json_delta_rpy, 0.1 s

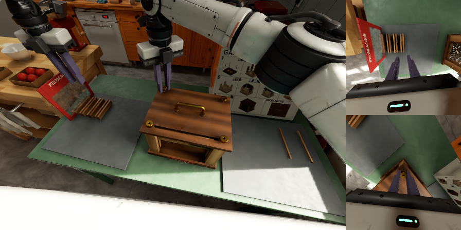R 522 81 215, 0 0 -100, 57 -82 0, 21. L 506 411 237, 0 0 -100, -1 -100 0, 27. Base. Head 6 53. Camera 144 7 542, 60 6 -80, 10 -99 0

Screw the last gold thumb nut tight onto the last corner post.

{"right": {"grip": 0.12}}
